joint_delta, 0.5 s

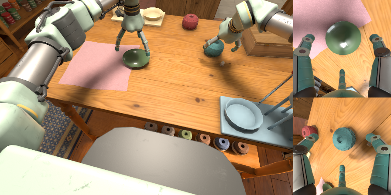R joints 90 23 -98 63 -129 65 27, 764 -171 910, 59 3 -81, -81 -6 -59, 130, tips 0 -73 147, 63 36 146, -63 36 147. L joints 85 20 -76 50 -142 118 -11, 655 208 896, 0 0 -100, 100 0 0, 142, tips 0 82 147, 71 -41 147, -71 -41 147. Torso joints 311. Camera 97 17 1334, 54 13 -83, 23 -97 0

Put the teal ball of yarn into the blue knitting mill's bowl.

R474473506435516476470490t500505500i495497500m502499499 L500500500500500500500500
